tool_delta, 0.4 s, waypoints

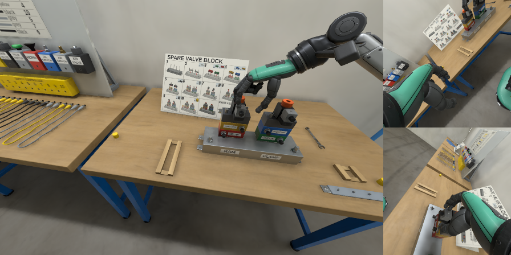R 177 206 346, -12 99 -2, -94 -11 33, 41, tips 15 19 125, 23 75 126, 7 75 126, -10 40 66, -21 39 59. L -348 128 47, 0 100 -1, -40 -1 -91, 55, tips 15 -12 124, 24 -81 125, 6 -82 126, -9 -40 66, -22 -39 59. Base. Camera 428, 2 65 76, 100 -3 0

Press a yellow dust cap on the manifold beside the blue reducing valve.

R551374500502497526499t500501500i500500500m500500500r500500500l500500500 L501501499500500500500t500500500i500499500m500500500r500500499l500500500 B500500500
